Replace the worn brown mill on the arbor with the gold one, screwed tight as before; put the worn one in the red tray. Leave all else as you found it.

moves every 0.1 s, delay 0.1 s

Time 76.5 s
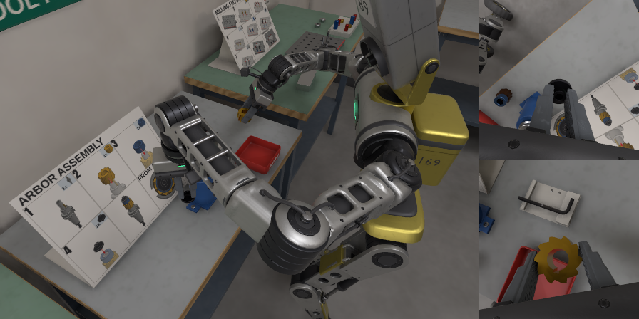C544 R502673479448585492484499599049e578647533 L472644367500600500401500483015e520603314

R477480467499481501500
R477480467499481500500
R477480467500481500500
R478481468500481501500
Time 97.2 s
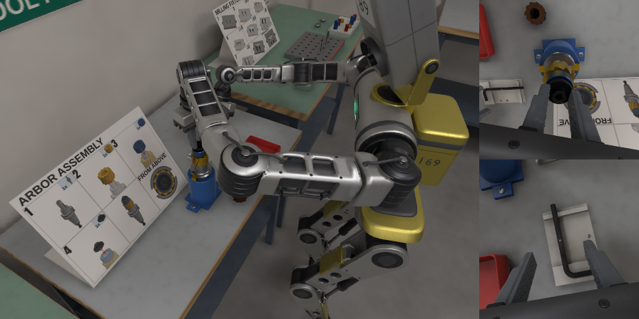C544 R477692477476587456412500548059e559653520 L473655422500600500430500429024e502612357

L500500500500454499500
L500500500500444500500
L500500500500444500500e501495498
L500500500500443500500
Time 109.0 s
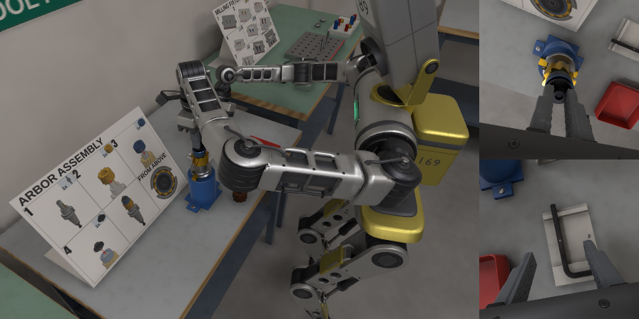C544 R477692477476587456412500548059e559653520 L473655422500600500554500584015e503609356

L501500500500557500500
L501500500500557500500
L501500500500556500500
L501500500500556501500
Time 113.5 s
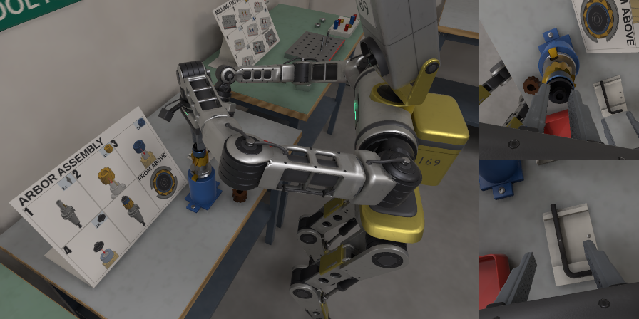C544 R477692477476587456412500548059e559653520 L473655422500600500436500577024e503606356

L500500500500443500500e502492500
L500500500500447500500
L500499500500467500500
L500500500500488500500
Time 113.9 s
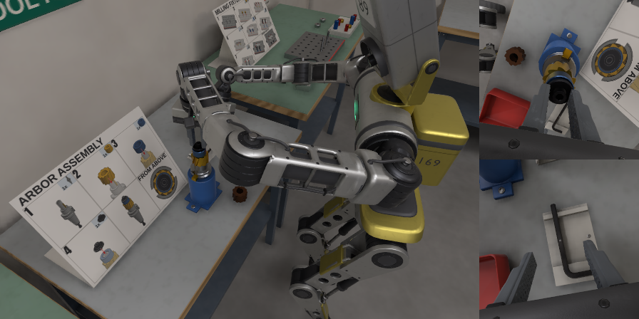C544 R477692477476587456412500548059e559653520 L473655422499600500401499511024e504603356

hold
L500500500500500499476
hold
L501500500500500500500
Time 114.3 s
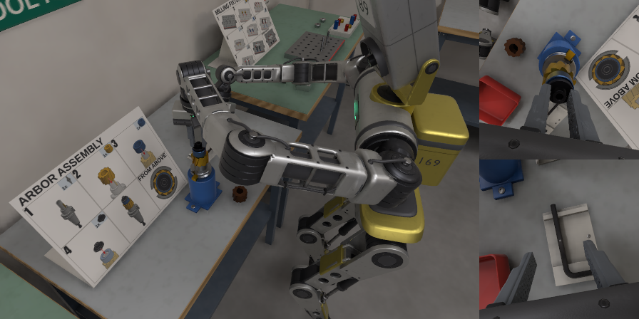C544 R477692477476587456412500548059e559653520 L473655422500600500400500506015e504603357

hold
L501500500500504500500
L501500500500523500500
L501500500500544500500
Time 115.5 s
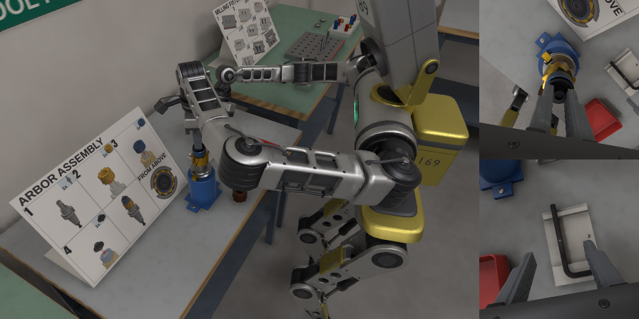C544 R477692477476587456412500548059e559653520 L473655422500600500515500599015e503608356

L501500500500557500500
L501500500500557500500
L501500500500557500500
L501500500500557500500
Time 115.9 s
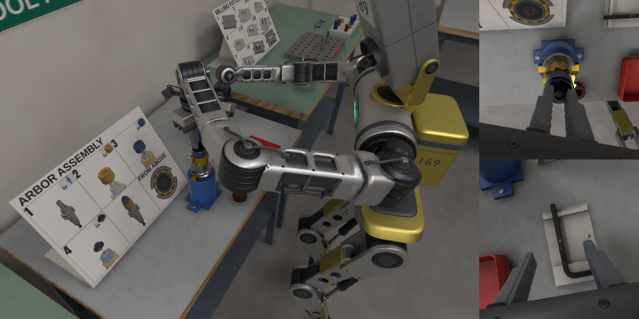C544 R477692477476587456412500548059e559653520 L473655422500600500583500556015e503609356

L501500500500557500500
L501500500500557500500
L501500500500557500500
L501500500500556500500e500499500
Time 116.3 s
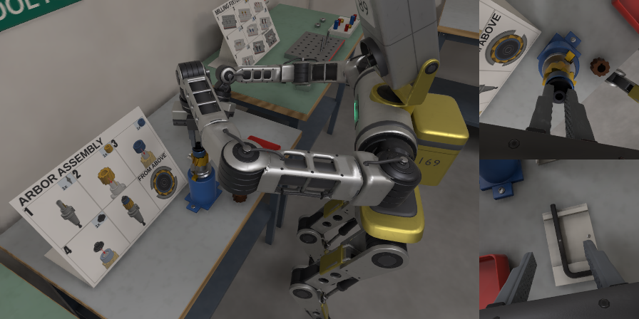C544 R477692477476587456412500548059e559653520 L473655422500600500597500476015e502611357

L501500500500556500500
L501500500500557500500
L501500500500557500500
L501500500500556500500
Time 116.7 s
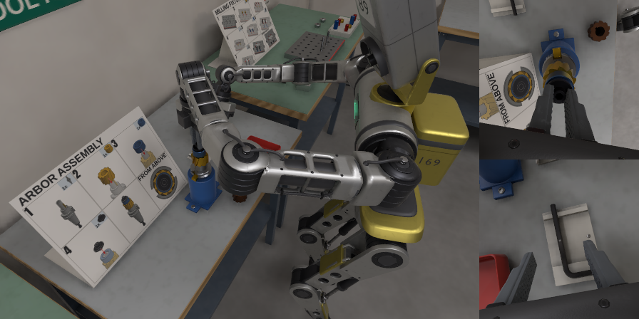C544 R477693477476587456412500548059e559653520 L473655422500600500548500412015e502611357

L501500500500556500500
L501500500500557500500
L501500500500557500500
L501500500500553500500
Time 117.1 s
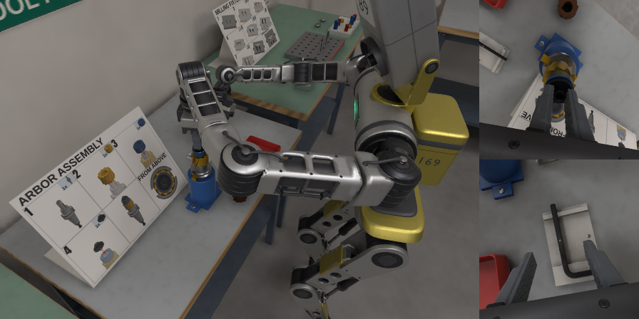C544 R477693477476587456412500548059e559653520 L473655422500600500468500405015e502612357

L501500500500536500500
L501500500500518500514
L501500500500507500509
hold
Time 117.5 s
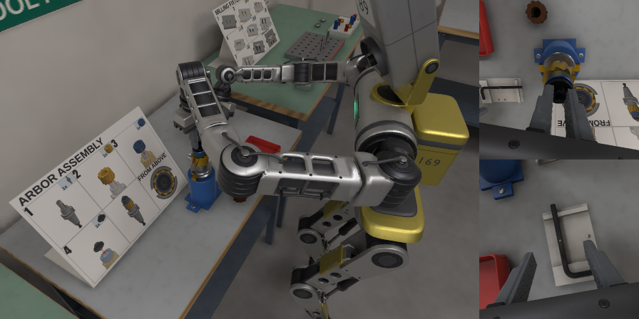C544 R477692477476587456412500548059e559653520 L473656422500600500430500429029e502613357

hold
hold
hold
L500500500500477500500
L500500500500453500500
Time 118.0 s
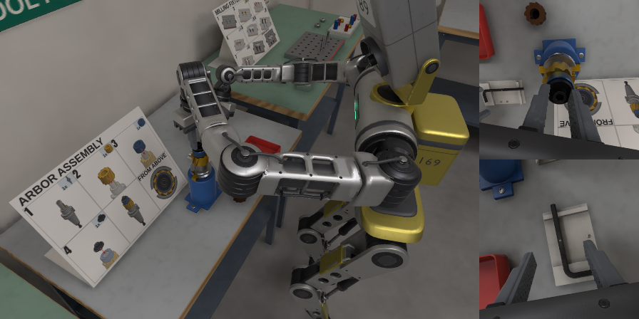C544 R477692477476587456412500548059e559653520 L473656422500600500439500421024e502613357

L500500500500444500500
L500500500500444500500
L500500500500443499500
L500500500500443499500e501495499
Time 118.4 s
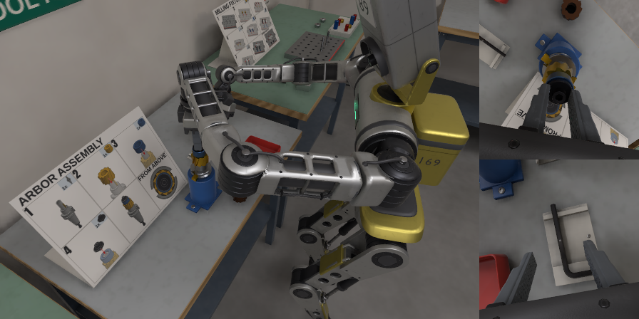C544 R477692477476587456412500548059e559653520 L473656422500600500517500402024e502612357

L499500500500443500500
L500500500500444500500
L500500500500444500500
L500500500500443500500
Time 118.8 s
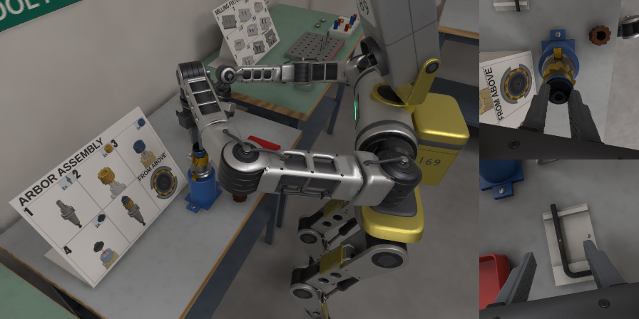C544 R477692477476587456412500548059e559653520 L473656422500600500584500446024e502610357

L500500500500443500500
L500500500500443500500
L500500500500443500500
L500500500500444500500
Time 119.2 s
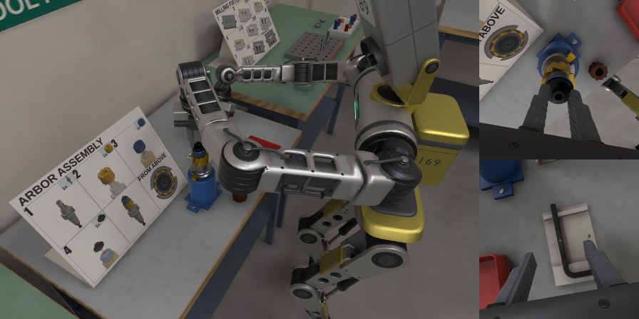C544 R477692477476587456412500548059e559653520 L473656422500600500596500527024e503610357

L500500500500444500500
L500500500500443500500
L500500500500443500500
L500500500500444500500e501495500
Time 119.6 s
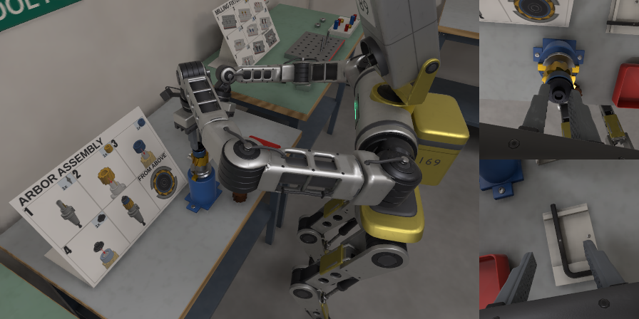C544 R477692477476587456412500548059e559653520 L473656422500600500544500590024e503609356

L500500500500444500500
L500500500500443500500
L500500500500443500500
L500500500500443500500
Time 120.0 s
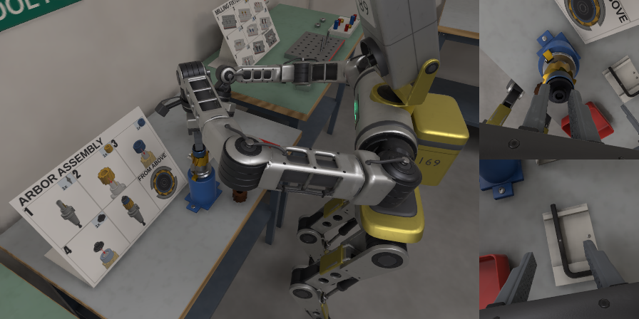C544 R477692477476587456412500548059e559653520 L473656422500600500464500593024e503607356

L500500500500444500500
L500499500500444500500
L500500500500443500500e502493499
L500500500500447500500
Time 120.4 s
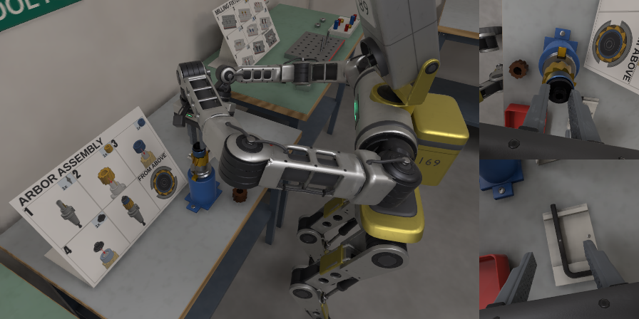C544 R477692477476587456412500548059e559653520 L473656422500600500406500535024e504605356

L500500500500467500500
L500500500500487499500
hold
L500500500500500500476
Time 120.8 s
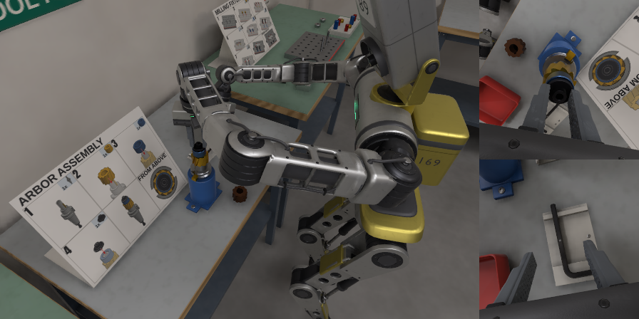C544 R477692477476587456412500548059e559653520 L473656422500600500400500506024e504604357

hold
hold
hold
L501500500500504500500
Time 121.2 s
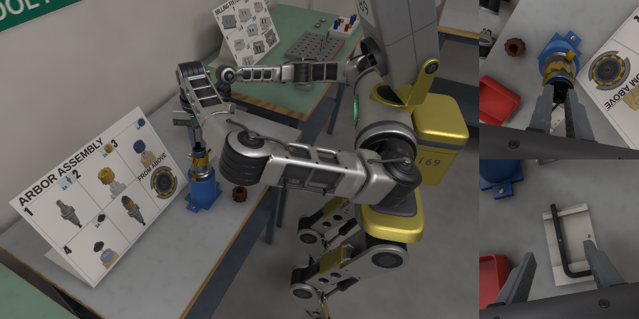C544 R477692477476587456412500548059e559653520 L473656422500600500400500506016e504604357

L501500500500524500500
L501500500500544500500
L501500500500554500500
L501500500500556500500
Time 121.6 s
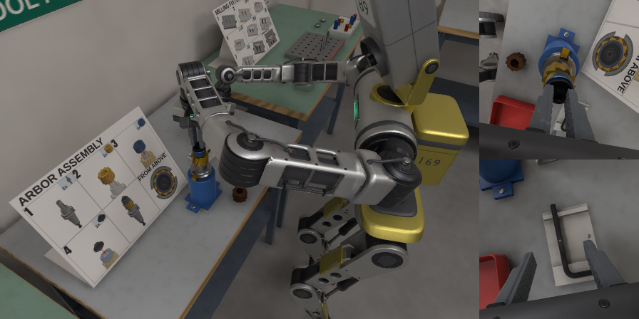C544 R477692477476587456412500548059e559653520 L473656422500600500417500556016e503605356

L501500500500557500500
L501500500500557500500
L501500500500556500500
L500500500500556500500
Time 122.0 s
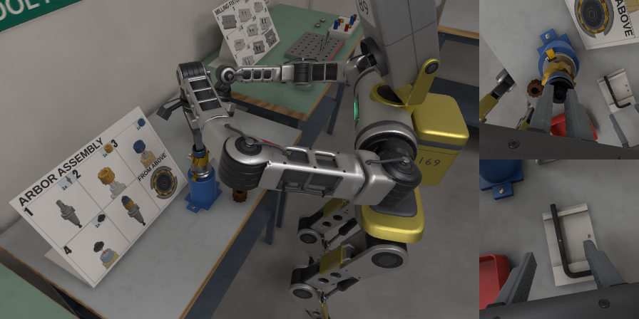C544 R477692477476587456412500548059e559653520 L473656422500600500485500599016e503607356

L500500500500556500500
L500500500500556500500
L500500500500556500500
L500500500500556500500
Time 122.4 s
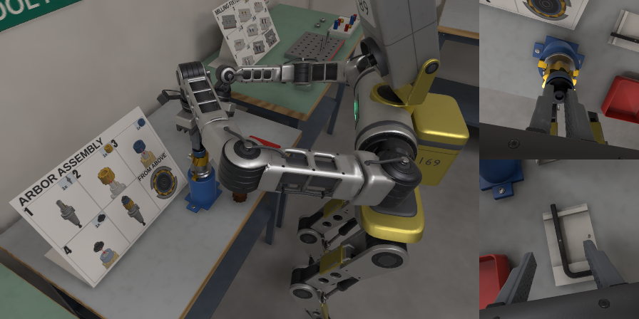C544 R477692477476587456412500548059e559653520 L473656422500600500563500578015e503609356

L500500500500556500500
L500500500500556500500
L501500500500556500500
L501500500500557500500
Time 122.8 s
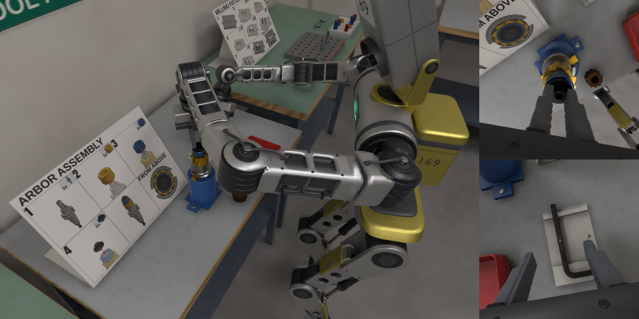C544 R477692477476587456412500548059e559653520 L473656422500600500600500507015e502610356

L501500500500557500500
L501500500500556500500e500499500
L501500500500556500500
L501500500500556500500
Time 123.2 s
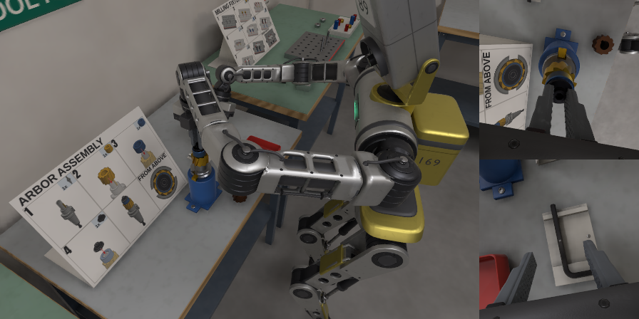C544 R477692477476587456412500548059e559653520 L473656422500600500573500431015e502611357

L501500500500556500500
L501500500500556500500
L501500500500557500500
L501500500500557500500
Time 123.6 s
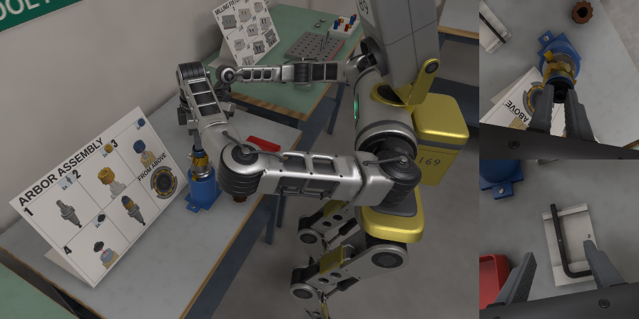C544 R477693477476587456412500548059e559653520 L473656422500600500498500400015e502612357

L501500500500556500500
L501500500500553500500
L501500500500536500500
L501500500500517500515
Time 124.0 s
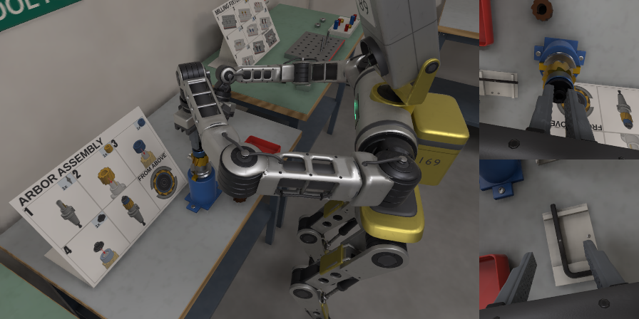C544 R477692477476587456412500548059e559653520 L473656422500600500434500425015e502613357

L501500500500506500509
hold
hold
hold
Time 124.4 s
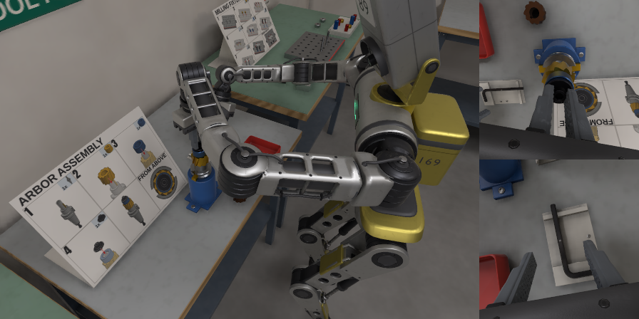C544 R477692477476587456412500548059e559653520 L473656422500600500429500429017e502613357

hold
hold
hold
L500500499500477500500
L500500499500454500500
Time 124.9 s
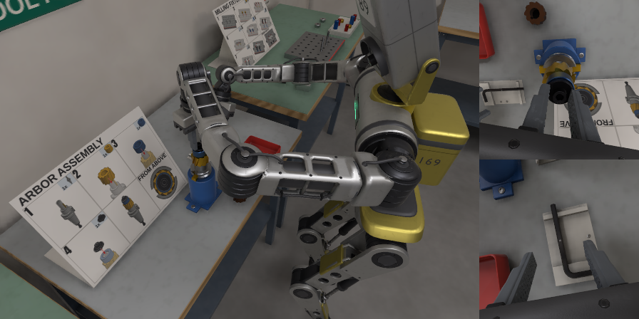C544 R477692477476587456412500548059e559653520 L473656422500600500439500421024e502613356

L500500500500444500500
L500500501500443499500
L500500501500443499500
L500500500500443500500e501495499
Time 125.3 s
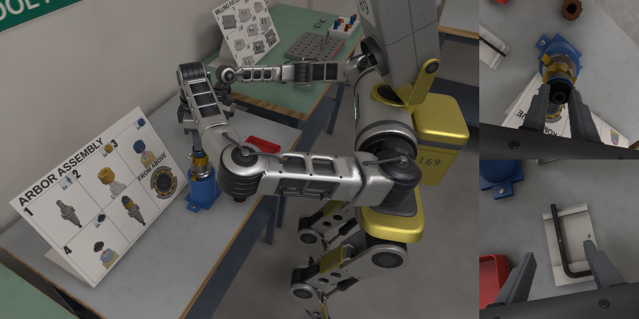C544 R477692477476587456412500548059e559653520 L473656422500600500517500402024e502612357

L500499499500444500500
L500499499500444500500
L499500500500443500500
L499500501500443500500
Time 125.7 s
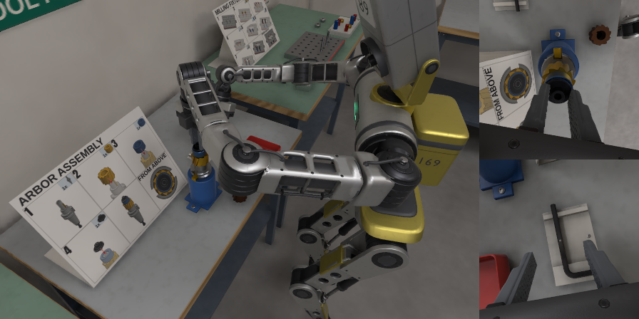C544 R477692477476587456412500548059e559653520 L473656422500600500585500447024e502611356

L500500500500443500500
L500500500500443500500
L500500500500444500500
L500500500500444500500
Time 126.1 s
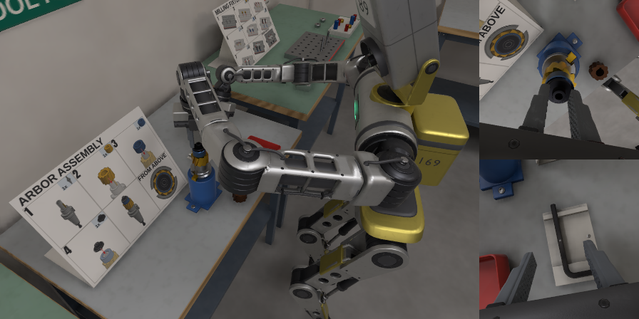C544 R477692477476587456412500548059e559653520 L473656422500600500596500527024e503610357

L501500500500443500500
L500500500500443500500
L500500500500444500500e501495499
L500500500501444500500
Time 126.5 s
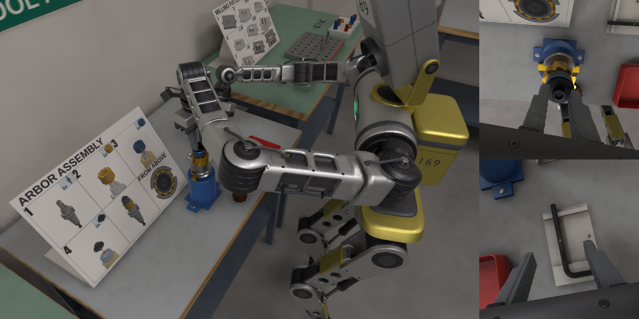C544 R477692477476587456412500548059e559653520 L473656422500600500545500589024e503609357

L500500500500443500500
L500500500500443500500
L500500501500443500500
L500500500500444500500
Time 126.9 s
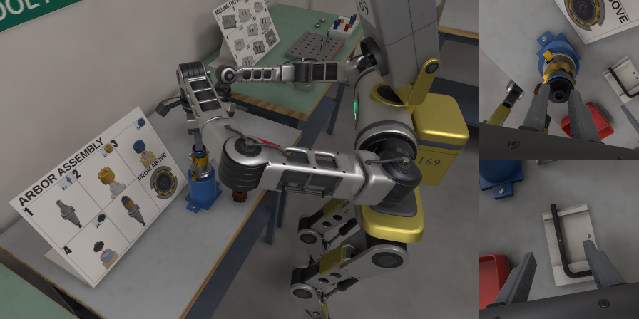C544 R477692477476587456412500548059e559653520 L473656422500600500463500593024e503607356

L500500500500444499500
L500500500500443500500
L500500500500443500500e502493499
L500500500500447500500
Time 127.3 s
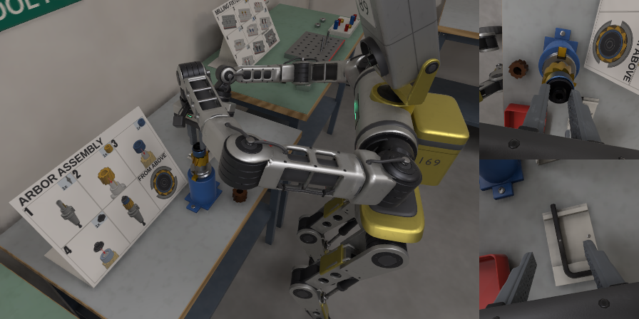C544 R477693477476587456412500548059e559653520 L473656422500600500406500535024e503605356

L500500500500467500500
L500500500500488500500
hold
L500500500500500500476
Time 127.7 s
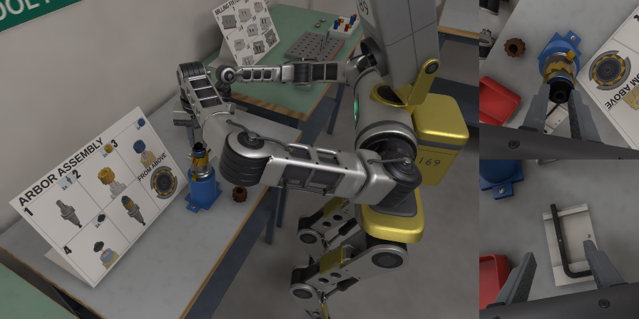C544 R477692477476587456412500548059e559653520 L473656422500600500400500506024e504604356

hold
hold
hold
L501500500500504499500
L501500500500523500500
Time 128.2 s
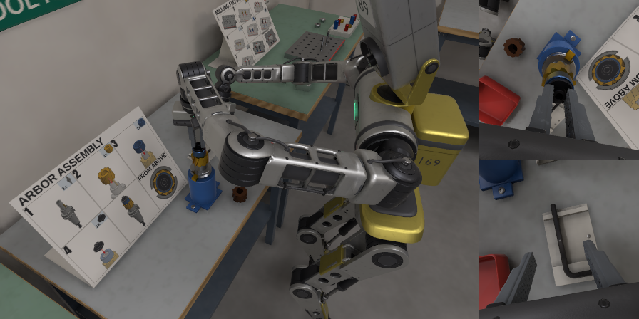C544 R477692477476587456412500548059e559653520 L473656422500600500400500507016e504604357

L501500500500544500500
L501500500500554500500
L501500500500556500500
L501500500500557500500
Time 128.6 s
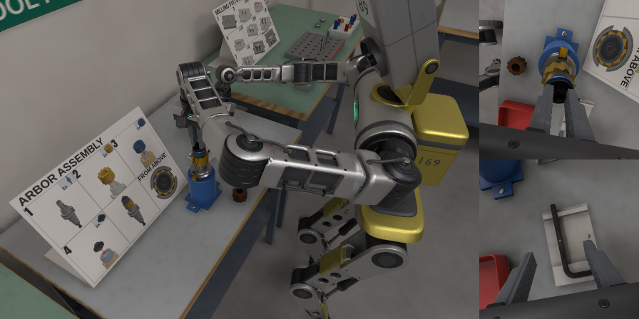C544 R477692477476587456412500548059e559653520 L473656422500600500423500564016e503606356

L500500499500557500500
L500500499500556500500
L500500500500556500500
L500500500500556500500
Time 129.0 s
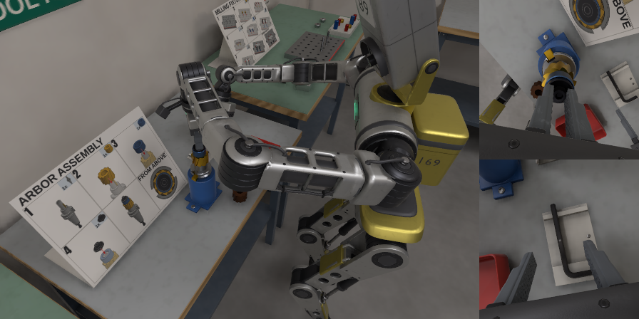C544 R477692477476587456412500548059e559653520 L473656422500600500495500600016e503608356

L500500500500556500500
L500500500500556500500
L500500500500556501500
L500500500500556501500
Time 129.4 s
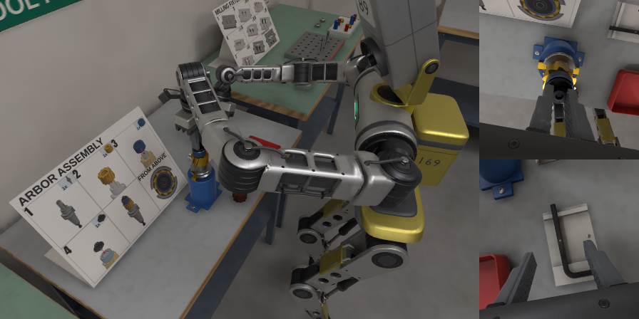C544 R477692477476587456412500548059e559653520 L473656422500600500570500571015e503610356

L500500500500556500500
L500500500500557500500
R499501499500500500470 L500500501500557500500
R498505496 L501500501500556500500
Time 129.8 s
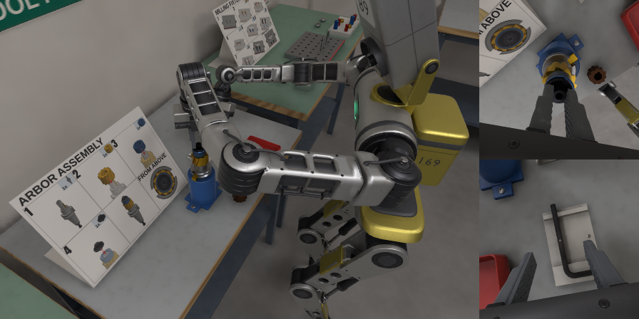C544 R477692477476587456412500548058e559653520 L473656422500600500600500496015e502611356

R496510492 L501500501500556500500
R492519486 L501500500500556500500e500499500
R489526481 L501500500500556500500
R490526482500499500500 L501500500500556500500
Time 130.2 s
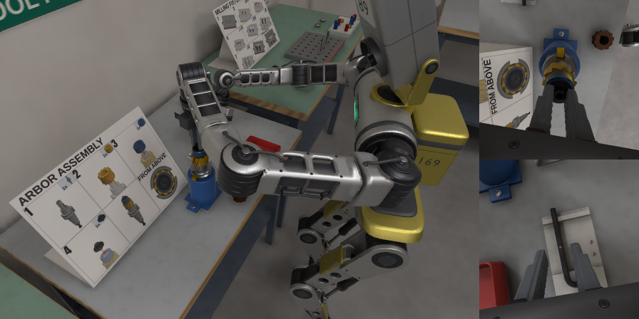C544 R474698472476587456412500548029e556656515 L473656422499600500565500424015e502611356

R493521486 L501500500500557500500
R495516491 L501500500500557500500
R497513493 L501500500500556500500
R498507497 L501500500499556500500
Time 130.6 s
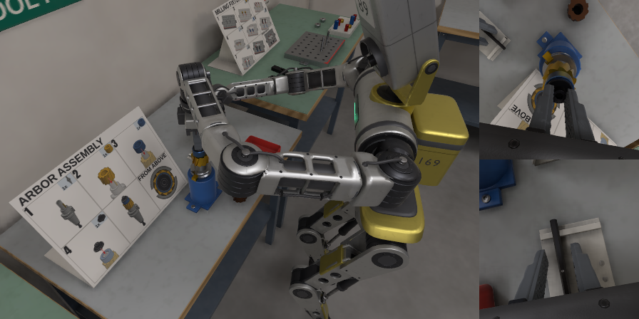C544 R471707467477587456412500547029e554659510 L473656422500600500488500401015e502612356

L500500500499553500500
L500500500500536500500
L500500500500518500500
L501500500500507500500
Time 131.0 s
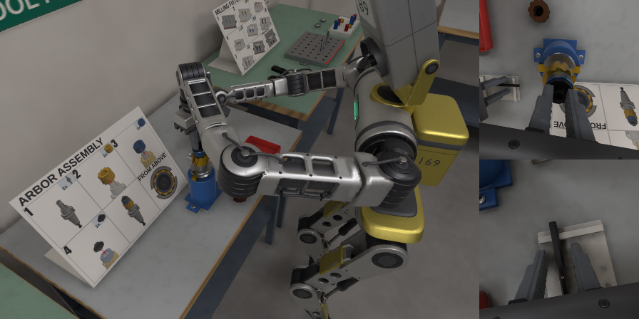C544 R471708466476587456412500547029e554659510 L473656422500600500432500426016e502613357

hold
hold
R500500500500500500470 L500500500500500500530
hold
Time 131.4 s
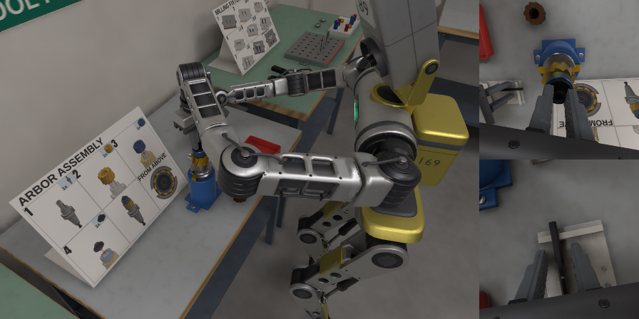C544 R471708466476587456412500547029e554659510 L473656422500600500430500429016e502613357

hold
hold
hold
hold
R500491499 L500493500
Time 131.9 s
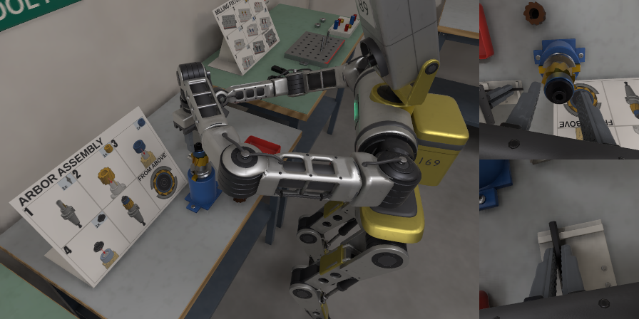C544 R471708466476587456412500547008e554659510 L473656422500600500430500429046e502613357

R500483499499500500500 L500485500501499500500
R500479499493502499500 L501482501502494499500
R500481497486503497500 L501484500504489498500
R499483496483504496500 L501487500506486498500
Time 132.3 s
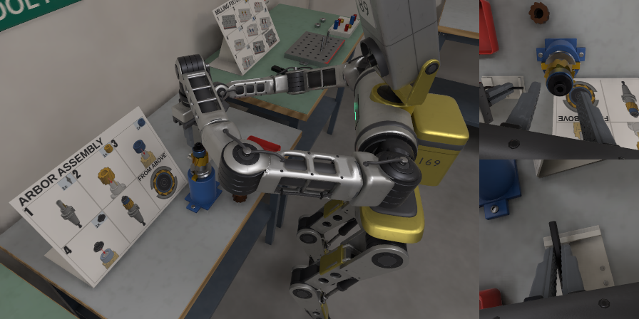C544 R471701465477582448413507549008e554658511 L473650422501600503436503423046e503610356

R499482495482504496500 L500490500506484498500
R499482494482504496500 L501492500506483497500
R499483495481504496500 L501492500506483497500
R499482494481504496500 L501493499506483497500
